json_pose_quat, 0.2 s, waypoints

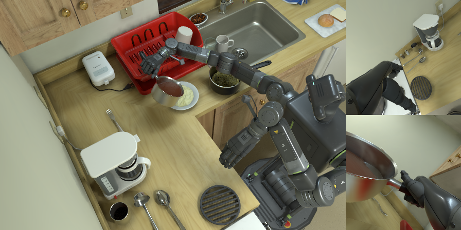R 500 -690 163, 80 13 -59, 51 38 77, 0, tips 60 98 79, 22 31 65, 5 34 68, -11 35 64, -28 39 63. L 435 -42 375, 0 0 -100, -100 0 0, 96, tips 15 12 123, 21 -106 124, 4 -106 125, -13 -107 122, -28 -104 102. Camera 840 324 1485, -22 -48 -85, -86 50 -6
{"right": {"position": [0.500, -0.690, 0.163], "rotation": [0.342, 0.470, 0.757, 0.299], "gripper": 0.000, "thumb": [0.060, 0.098, 0.079], "index": [0.022, 0.031, 0.065], "middle": [0.005, 0.034, 0.068], "ring": [-0.011, 0.035, 0.064], "little": [-0.028, 0.039, 0.063]}, "left": {"position": [0.435, -0.042, 0.375], "rotation": [0.001, -0.707, 0.707, 0.002], "gripper": 0.096, "thumb": [0.015, 0.012, 0.123], "index": [0.021, -0.106, 0.124], "middle": [0.004, -0.106, 0.125], "ring": [-0.013, -0.107, 0.122], "little": [-0.028, -0.104, 0.102]}}

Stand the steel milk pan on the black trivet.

{"right": {"position": [0.499, -0.689, 0.165], "rotation": [0.331, 0.476, 0.755, 0.307], "thumb": [0.064, 0.096, 0.080], "index": [0.022, 0.034, 0.064], "middle": [0.005, 0.037, 0.063], "ring": [-0.011, 0.036, 0.061], "little": [-0.028, 0.039, 0.061]}, "left": {"position": [0.435, -0.041, 0.375]}}
